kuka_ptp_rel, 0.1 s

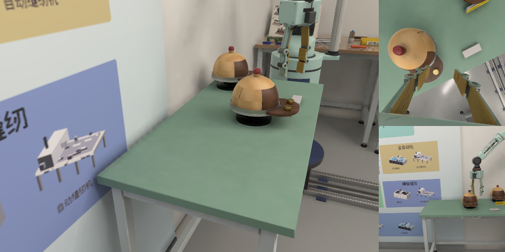R joints 13 28 105 0 47 130, 731 -160 196, 0 0 -100, -61 80 0, 80. Torso joints 41. Base. Camera 1923 -397 512, -90 -12 -43, -12 99 -2

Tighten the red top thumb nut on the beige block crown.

END
